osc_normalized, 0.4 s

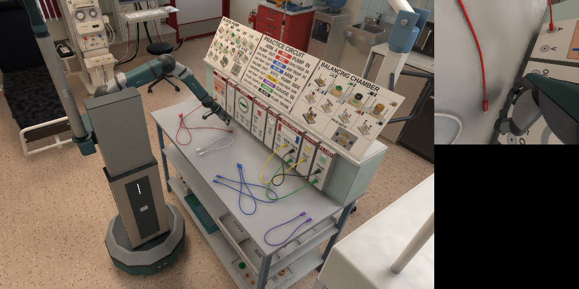R -62 -675 902, -64 -36 -68, 70 -63 -33, 16, tips 17 25 107, 17 69 107, 7 44 74. Base. Camera -1289 194 1978, 65 -41 -64, -53 -85 0

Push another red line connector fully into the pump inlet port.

[-0.102, 0.010, -0.086, -0.198, -0.236, -0.305, 0.65, 0.000, 0.000, 0.000, 0.000, 0.000, 0.000, 0.000, 0.000, 0.000, 0.000, 0.000, 0.000]
